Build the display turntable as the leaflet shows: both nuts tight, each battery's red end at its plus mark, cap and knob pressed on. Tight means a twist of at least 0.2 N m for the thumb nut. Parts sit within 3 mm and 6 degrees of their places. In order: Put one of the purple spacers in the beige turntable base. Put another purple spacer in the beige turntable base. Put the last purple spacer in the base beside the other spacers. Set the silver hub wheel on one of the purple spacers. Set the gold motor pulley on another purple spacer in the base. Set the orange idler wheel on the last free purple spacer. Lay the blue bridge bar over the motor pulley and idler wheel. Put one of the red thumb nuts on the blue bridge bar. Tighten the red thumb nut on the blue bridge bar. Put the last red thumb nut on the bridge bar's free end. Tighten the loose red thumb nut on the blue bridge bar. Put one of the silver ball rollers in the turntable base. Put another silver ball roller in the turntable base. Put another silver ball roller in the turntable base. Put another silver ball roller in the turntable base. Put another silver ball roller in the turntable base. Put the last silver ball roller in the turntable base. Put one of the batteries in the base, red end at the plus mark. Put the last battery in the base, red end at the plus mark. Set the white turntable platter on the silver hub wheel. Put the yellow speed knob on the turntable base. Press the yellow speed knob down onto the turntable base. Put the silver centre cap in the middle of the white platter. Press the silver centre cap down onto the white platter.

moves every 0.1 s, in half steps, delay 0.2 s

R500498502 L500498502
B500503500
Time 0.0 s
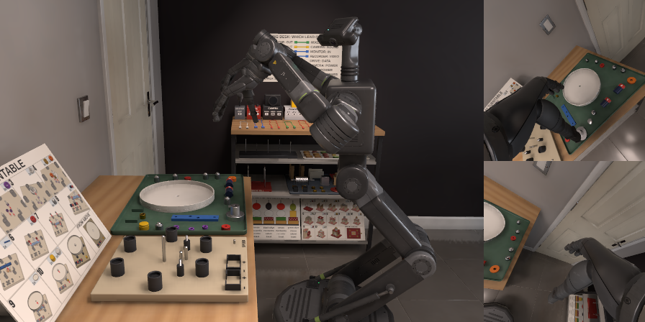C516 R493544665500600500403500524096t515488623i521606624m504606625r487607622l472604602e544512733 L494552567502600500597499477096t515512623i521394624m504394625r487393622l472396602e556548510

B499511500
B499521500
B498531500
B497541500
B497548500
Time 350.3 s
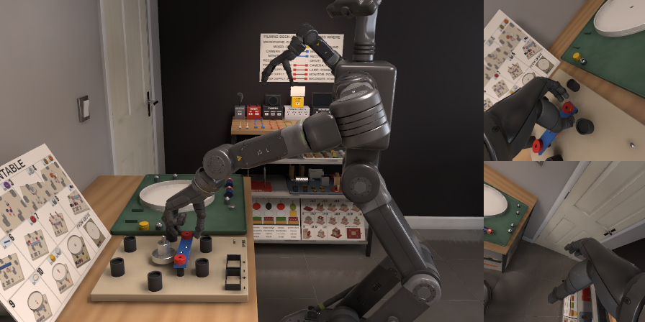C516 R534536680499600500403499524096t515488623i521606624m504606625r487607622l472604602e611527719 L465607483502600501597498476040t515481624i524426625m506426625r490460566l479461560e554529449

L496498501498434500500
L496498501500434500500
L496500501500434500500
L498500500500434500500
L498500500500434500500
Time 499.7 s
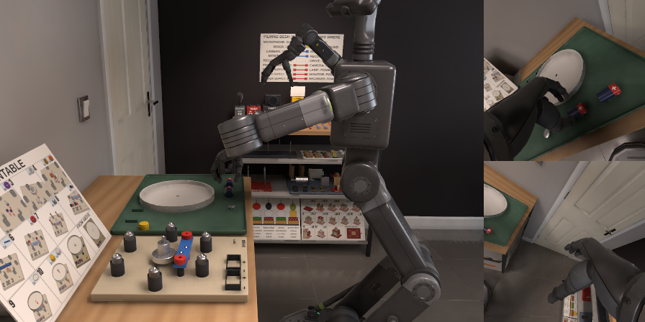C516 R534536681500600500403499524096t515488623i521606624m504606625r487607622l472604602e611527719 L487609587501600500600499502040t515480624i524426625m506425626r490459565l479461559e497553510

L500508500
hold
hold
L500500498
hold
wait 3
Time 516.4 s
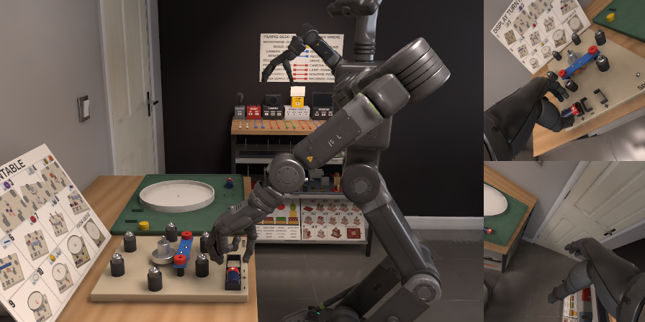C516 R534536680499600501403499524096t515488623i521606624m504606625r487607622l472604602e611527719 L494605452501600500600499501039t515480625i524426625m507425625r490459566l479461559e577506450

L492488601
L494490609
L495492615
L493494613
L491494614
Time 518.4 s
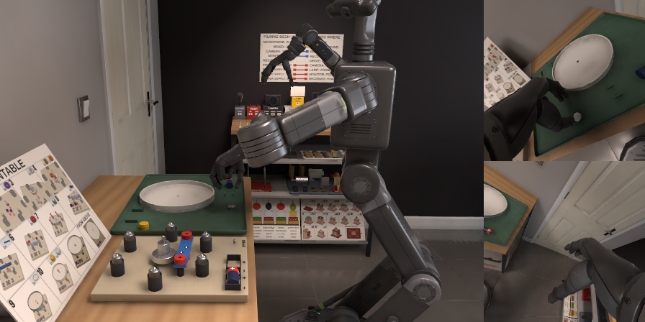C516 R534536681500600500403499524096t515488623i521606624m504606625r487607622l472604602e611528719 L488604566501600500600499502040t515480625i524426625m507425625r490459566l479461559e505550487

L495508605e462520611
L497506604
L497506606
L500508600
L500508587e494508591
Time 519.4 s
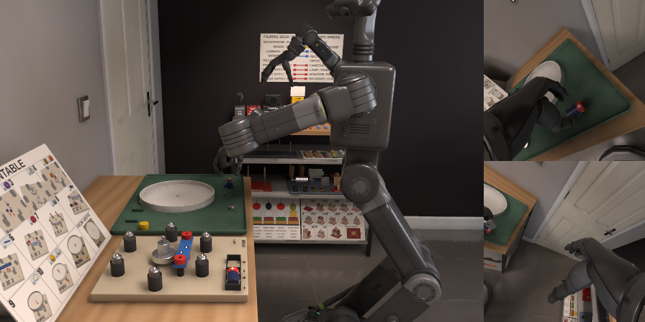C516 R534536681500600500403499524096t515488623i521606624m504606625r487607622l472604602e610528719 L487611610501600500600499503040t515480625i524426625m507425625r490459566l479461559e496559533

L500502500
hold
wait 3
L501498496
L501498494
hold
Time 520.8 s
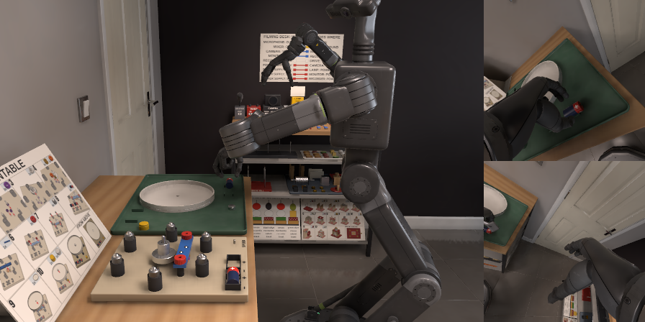C516 R534536681500600500403499524096t515488623i521606624m504606625r487607622l472604602e610528719 L487612610501600500600499503040t515480625i524426625m507425625r490459566l479461559e496560533

L499516496
L499518496
L500516498
L499516496
L500512498
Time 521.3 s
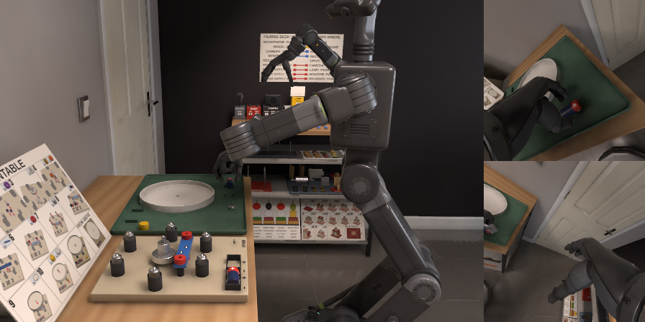C516 R534536681500600500403499524096t515488623i521606624m504606625r487607622l472604602e610528719 L487616609501600500600499502040t515480625i524426625m507425625r490459566l479461559e497562532

L499508496
hold
hold
hold
L500500502t500494500i500505500m500505500
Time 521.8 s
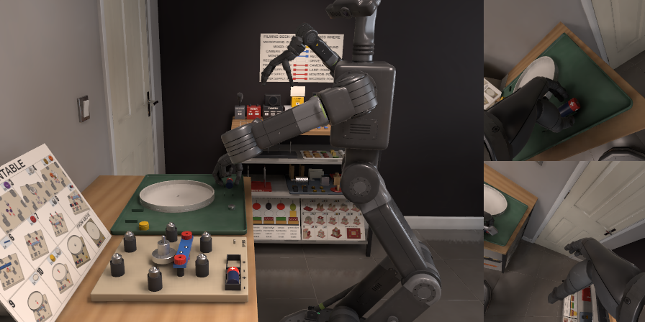C516 R534536681500600500403499524096t515488623i521606624m504606625r487607622l472604602e610528719 L487619609501600500600499503040t515480625i524426625m507425625r490459566l479461559e498563532

L501502504
Lt500494500i500505500m500505500
Lt500495500i500505500m500505500
Lt500500499i500505500m500505500
Lt500496499i500502499m499502499
L502498498t501491498i499503499m499503499r500500499l500499499
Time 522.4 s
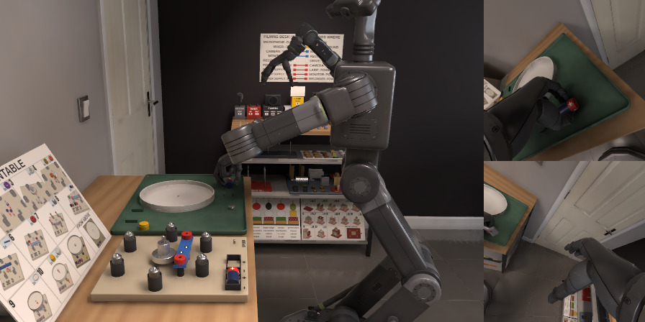C516 R534536681500600500403499524096t515488623i521606624m504606625r487607622l472604602e610528719 L487619610501600500600499503028t515474625i524432626m507432626r490459566l479461559e498563532

Lr500500498l500499498
Lm500503499r500500497
Li500504499m500504499l500500498
Lr500500498
Lt500495499
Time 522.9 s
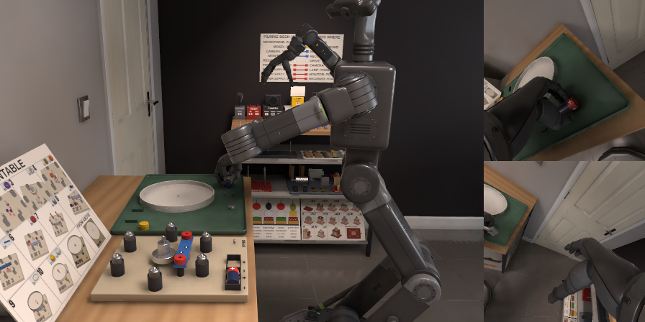C516 R534536681499600500403499524096t515488623i521606624m504606625r487607622l472604602e610528719 L487619610501600500600499502022t515470624i523433625m506433625r490459563l479460557e498563532

Lt500493498i499504499r500499498l500500499
Lt501492498i499505499m500504498l500499498
L502498498t501491498m500505498r500499498
L502494498t501490498i500506499l500499498e496492501
L500490498t501489497m500506498r499500498
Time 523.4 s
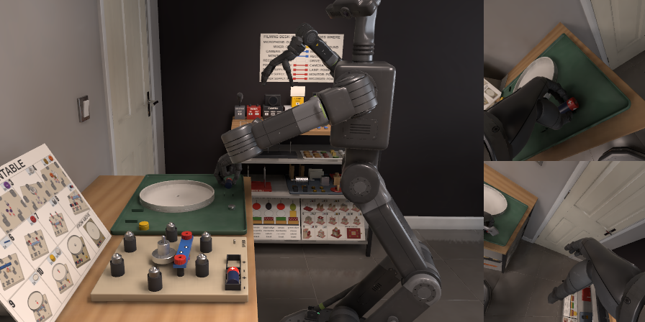C516 R534536681500600500403499524096t515488623i521606624m504606625r487607622l472604602e610528719 L487619610501600500600499502021t515470624i523434625m506434625r490459561l479460555e498563532

L500484498t501488497i499508498m500508498
L499478496t502487496i499509498r500499498l500500499
L499472494t502485496i498509498m499508498l500500499
L498470490t502483495i499510497m499508497r500499498l500499498
L500470480
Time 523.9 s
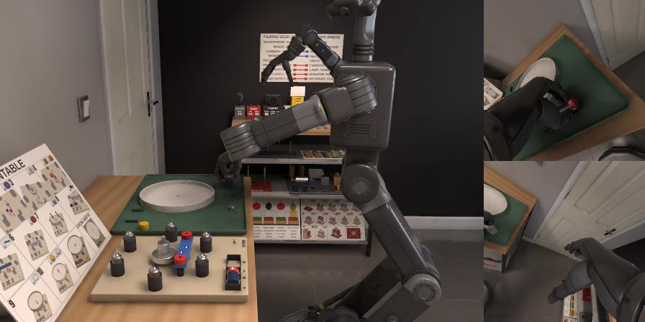C516 R534536681500600500403499524096t515488623i521606624m504606625r487607622l472604602e610528719 L487615610501600500600499502019t515469624i524435625m507435625r490458558l478459553e497561532

L504474465
L505480450
L503484440e498486445
L502490445
L503494459
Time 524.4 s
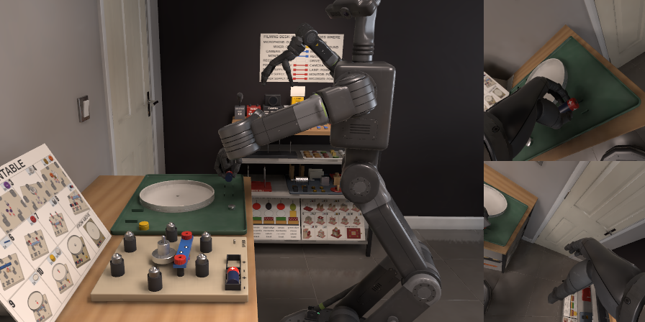C516 R534536681500600500403499524096t515488623i521606624m504606625r487607622l472604602e610528719 L487609602501600500600499502019t515469624i524435625m506435625r490457557l478458551e496558523

L503498475t502482494m500508497r500499499
L500498490
hold
L500498498
hold
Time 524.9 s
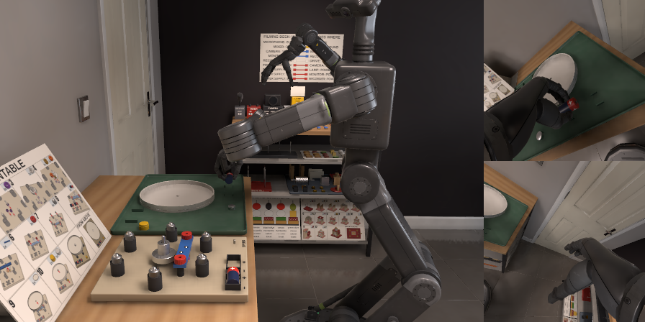C516 R534536681500600500403499524096t515488623i521606624m504606625r487607622l472604602e611528719 L488608594501600500600499502019t515469624i524435625m506435625r490457556l478458551e496557517

L501498494
L501500482
L500500465
L499498439e511488439
L501494416
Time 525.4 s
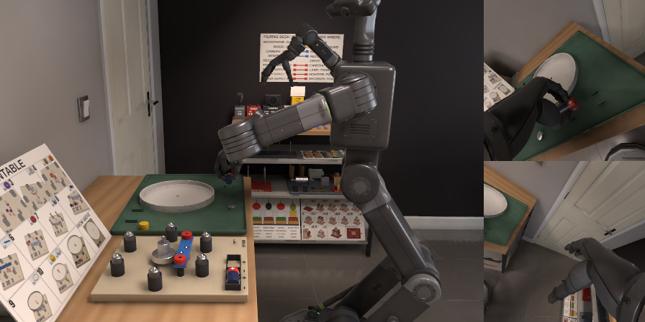C516 R534536681500600500403499524096t515488623i521606624m504606625r487607622l472604602e610528719 L488608592501600500600499502019t515469624i524435625m506435625r490457556l478458551e497557514

L502494400
L506498391e539478391
L506498391
L507496393
L507496393
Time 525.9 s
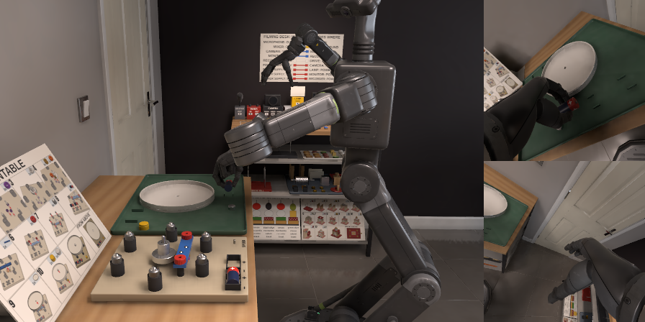C516 R534536680500600500403499524096t515488623i521606624m504606625r487607622l472604602e611527719 L488608569501600501600499502019t515469624i524435625m506435625r490457556l478458551e505552488

L507496393e579456398
L504496391t503482494i498510497
L502498392
L502500392
L501498394500502500500
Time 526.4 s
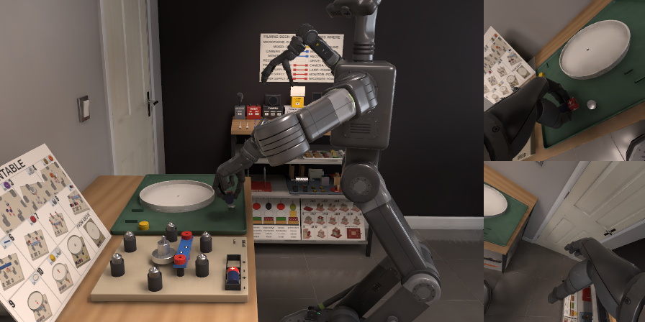C516 R534536680499600500403499524096t515488623i521606624m504606625r487607622l472604602e611527719 L490607541501600500600499502019t515469624i524435625m506435625r490457556l478458551e527541462

L501498396
L501498398
L505498397
L507498395e600458479
Re496502501 L508498393
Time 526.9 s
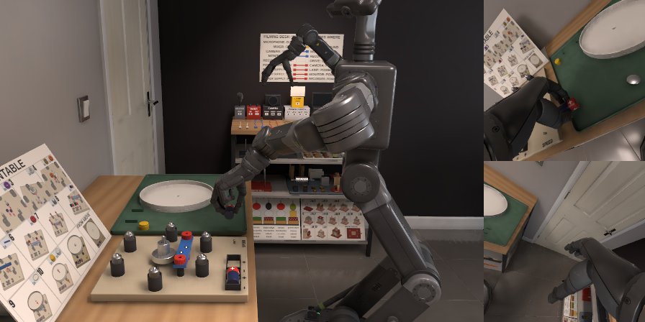C516 R534536680499600500403499524096t515488623i521606624m504606625r487607622l472604602e611527719 L490607514501600501600499501019t516469624i524435625m506436625r490457556l478458551e554529449

L509498397
L510496400e571464499
Re500500500 L508498403
L505498406
L504502412
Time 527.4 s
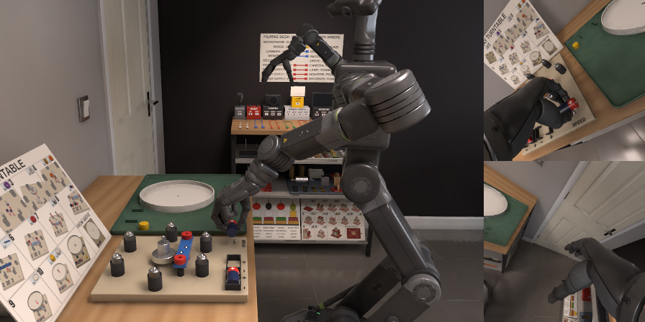C516 R535536680499600500403499524096t515488623i521606624m504606625r487607622l472604602e611527719 L493607487501600501600499501019t516469624i524435625m506436625r490457556l478458551e575519448

L502502422
L502504435
L497506452
L496506468
L497504482m500507498
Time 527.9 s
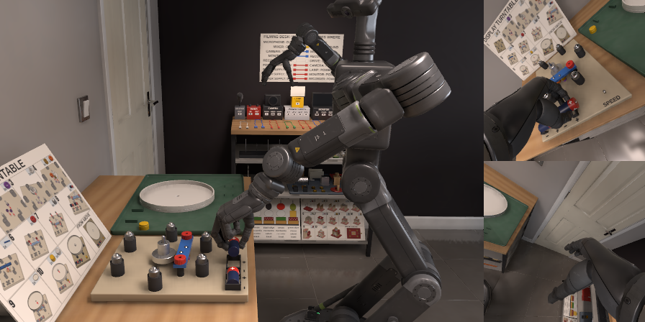C516 R534536680499600500403499524096t515488623i521606624m504606625r487607622l472604602e611527719 L494608466501600501600499501019t516469624i524435625m506436625r490457556l478458551e577512449

L496500491
hold
L498500500
hold
hold
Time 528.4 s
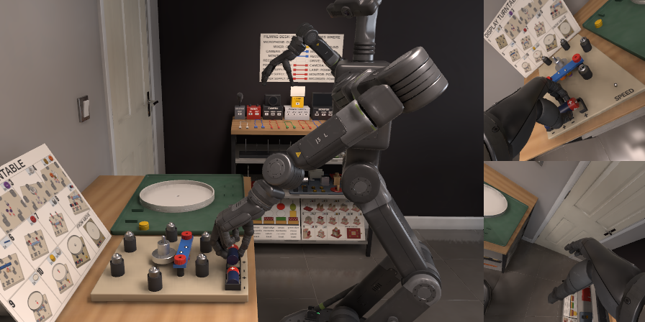C516 R534536680499600500403499524096t515488623i521606624m504606625r487607622l472604602e611527719 L494609462501600501600499502019t516469624i524435625m507435625r490457556l478458551e576511449

hold
hold
L498498502
L497498505
L497498507
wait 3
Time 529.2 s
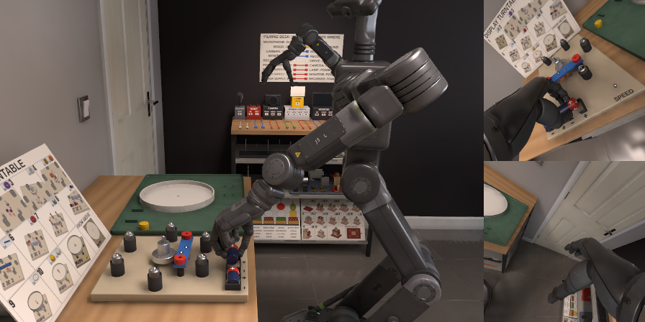C516 R534536680499600501403499524096t515488623i521606624m504606625r487607622l472604602e611527719 L494609463501600501600499502019t516469624i524435625m507435625r490457556l478458551e576512449

hold
L500500502
L502500502
L503500504
L503500504
L503502504
L500502502
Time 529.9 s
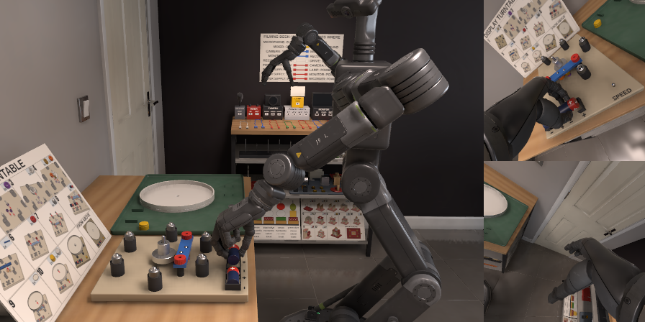C516 R534536680499600500403499524096t515488623i521606624m504606625r487607622l472604602e611527719 L494609463501600501600499501019t516469624i524435625m507435625r490457556l478458551e577512449

hold
L498500500
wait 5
L496500501
hold
L496502501
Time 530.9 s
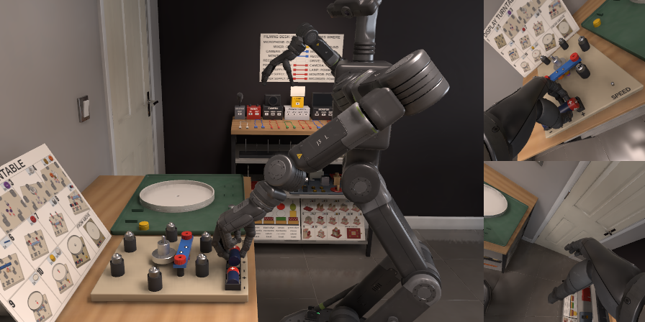C516 R534536680499600500403499524096t515488623i521606624m504606625r487607622l472604602e611527719 L495610463501600501600499502019t516469624i524435625m507435625r490457556l478458551e577512449

hold
L498502500
L498502502
L498504502
L498504502
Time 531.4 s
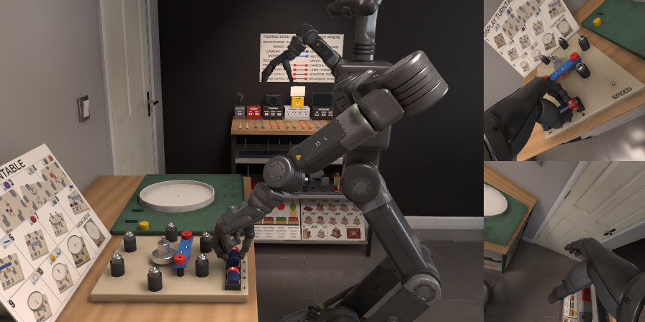C516 R534536680499600500403499524096t515488623i521606624m504606625r487607622l472604602e611527719 L494611463501600501600499502019t516469624i524435625m507435625r490457556l478458551e576513449

L498504500
L498502502
hold
hold
hold
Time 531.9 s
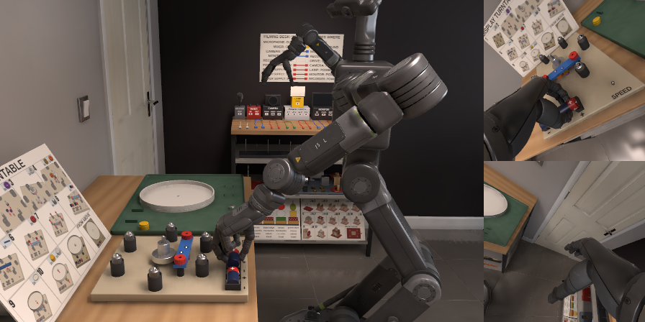C516 R534536680499600500403499524096t515488623i521606624m504606625r487607622l472604602e611527719 L494612463501600501600499502019t516469624i524435625m507436625r490457556l478458551e576514449

L500500500t501490497i499505499m499503499
L500502498t500499500i500501500m500501500
Lt500501500i500499500m500499500
Lt500501500i500498500m500498500
Lt500501499m500497500
Lt500502500i500497500m500496501
Lt500508500i500493500m500491501r500502503l501502502
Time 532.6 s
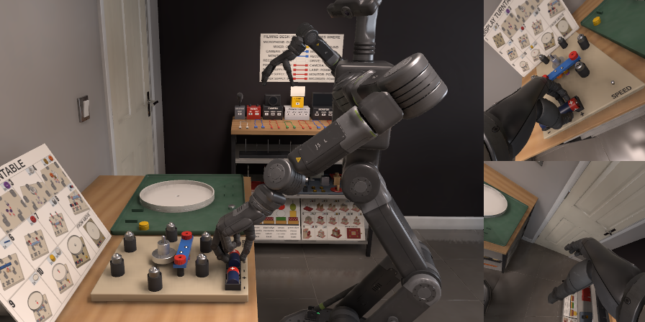C516 R535536680499600500403499524096t515488623i521606624m504606625r487607622l472604602e611527719 L494612463501600500600499502022t516471624i524433625m507435625r490457556l478458551e576514449

Li500495500m500489501r500501503l500501503
L496496503i500497500m500489501r500502506l500502505
L496490503m500498500r500501504l500501504
L498482502m500502500l500500503
L500476502m500503500r500500502l501500502
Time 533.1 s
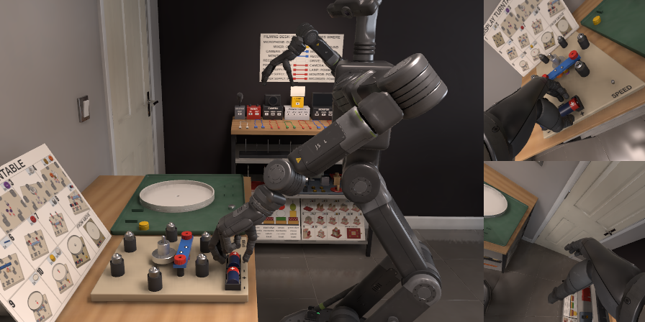C516 R534536680499600501403499524096t515488623i521606624m504606625r487607622l472604602e611527719 L494612463501600501600499502039t515479624i524427626m507423626r490459561l478460555e576514449

L498472502r500500502
L498474500r500500502l500500502
L498482500r500500502
L496488503l500500501
Lr500501501
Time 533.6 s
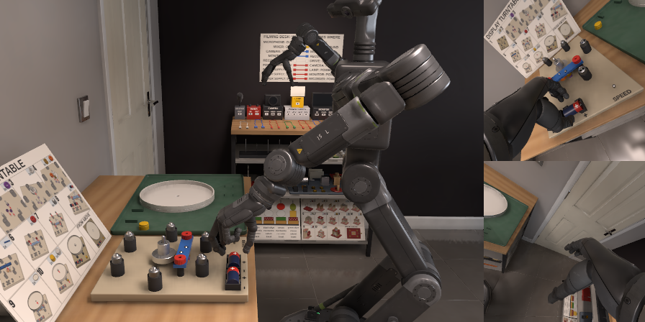C516 R535536680499600500403499524096t515488623i521606624m504606625r487607622l472604602e611527719 L494606463501600500600499502038t516479624i524427626m507426626r490459564l478460559e577509450

Ll501501500
hold
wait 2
Ri501500500r500492501l500499501
Ri502500500m501500500r500462496l502480507
Rm502500500r502438471l505448498
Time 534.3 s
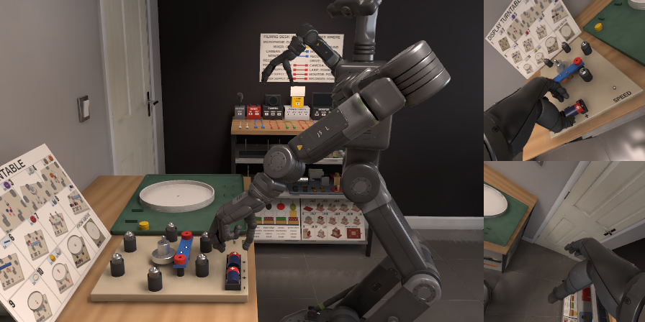C516 R534536680499600500403499524096t515488623i521606624m504606625r487605622l472604602e611527719 L494605463501600501600499502038t516479624i524427626m507426626r490460566l479461559e577508450

Ri502500500r502448450l507438471
Rr503476452l505461452
Rl502488465
Rl500501484
hold
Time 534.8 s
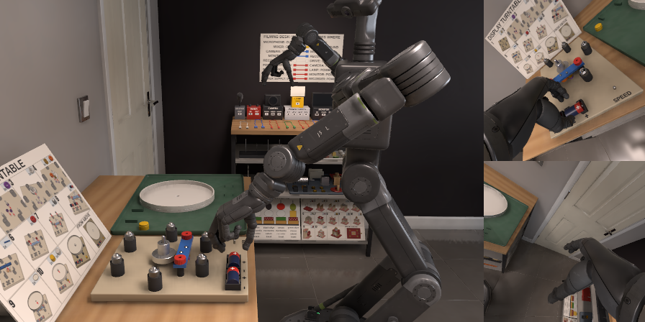C516 R535536680499600501403499524096t515488623i524605624m506606625r490540568l479538565e611527719 L494605463501600501600499502038t516479624i524427626m507426626r490460566l479461559e577508450

Rr500500499l500501497
R496500501498502500500
R492500499494504501500
R487498498490508500500
R481498497486510501500
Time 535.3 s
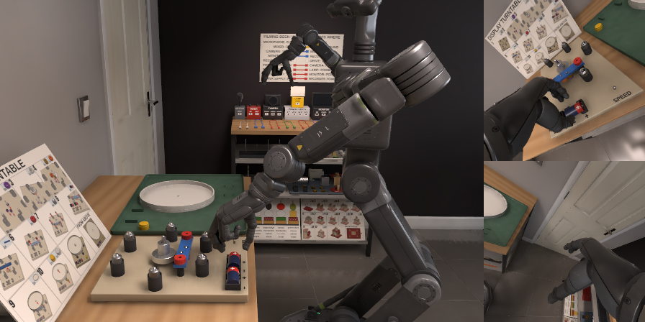C516 R534536680499600499403499525096t515488623i524605624m506606625r490540566l478539560e611527719 L494605463501600501600499502038t516479624i524427626m507426626r490460566l479461559e577508450

R477498496482514501500
R473498495476518502500
R468496492472520503500
R464496490470524502500e478506502
R460496491465526500500
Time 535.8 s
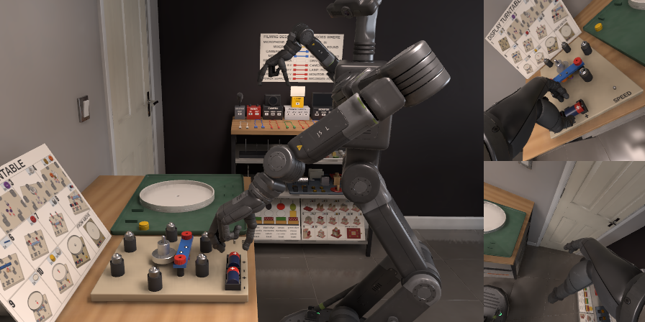C516 R528535678496598481407504538096t515488623i524605624m506606625r490540566l478539560e605530719 L494605463501600501600499502038t516479624i524427626m507426626r490460566l479461559e577508450

R453496490461530499500 L498498500
R449498489459534497500
R445496488457538496500e459512499
R441496489455540496500
R437496489450542493500
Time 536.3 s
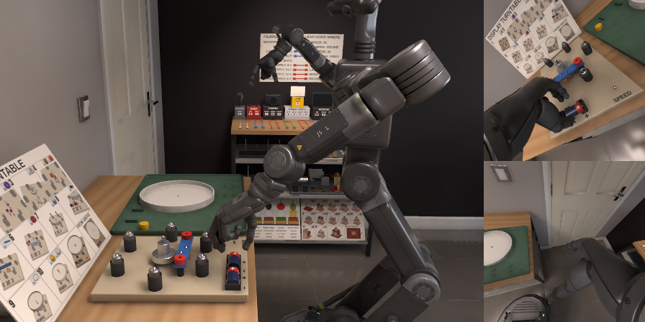C516 R516534673488586451422522558096t515488623i524605624m506606625r490540566l478539560e596533719 L494605463501600501600499502038t516479624i524427626m507426626r490460566l479461559e577508450

R435502488447544489500
R431504488447546488500e452514493
R429506489446550484500
R426508487445552480500
R426512485445554478500
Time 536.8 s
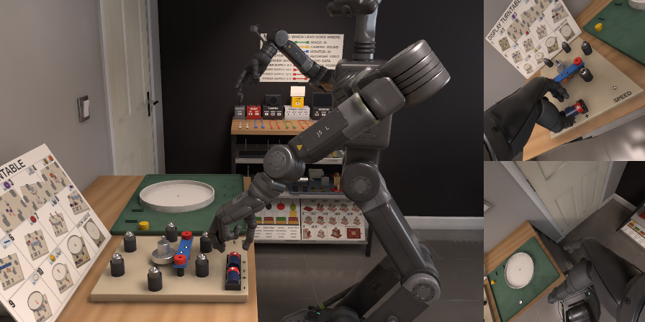C516 R498533669469558425452558566096t515488623i524605624m506606625r490540566l478539560e583537718 L494605463501600501600499501038t516479624i524427626m507426626r490460566l479461559e577508450

R424520486444556474500
R424526486445556469500
R424530484445558466500e443514478
R427534481446558463500
R431540478450560460500
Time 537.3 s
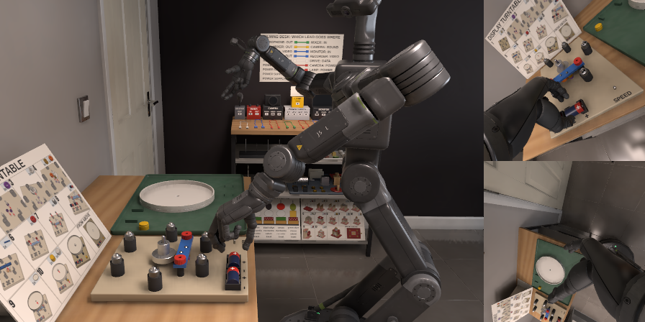C516 R477538665441532425499592540096t515488623i524605624m506606625r490540566l478539560e568541713 L494605463501600501600499502038t516479624i524427626m507426626r490460566l479461559e578508450

R434544474452560458500
R438550471453560456500
R445554467455558454500
R448556463457560453500
R456558459461558452500
